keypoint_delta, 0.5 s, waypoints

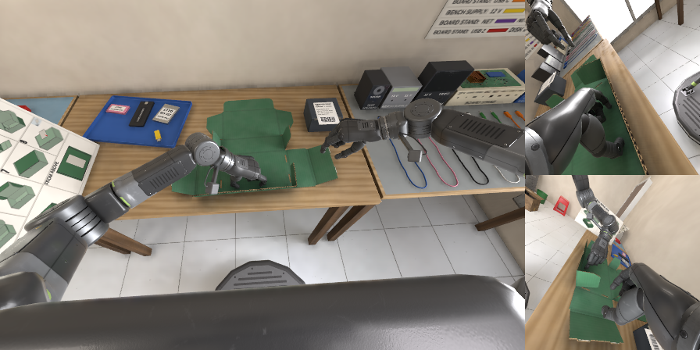R 202 495 378, -38 93 5, -92 -38 13, 22, tips 15 21 125, 15 72 125, 7 44 74, -10 40 66, -21 39 59. L -44 612 332, 1 100 2, -99 1 -12, 41, tips 14 -9 119, 15 -87 121, 6 -43 74, -10 -40 66, -21 -39 59. Base. Head -3 58. Camera 1404, 0 85 52, 100 0 0

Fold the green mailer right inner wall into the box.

R542571525485495490494495474t500500500i500499500m500500500r500500500l500500500 L502517498488498497499501497t498500501i501490501m500500500l501500500 B500500500
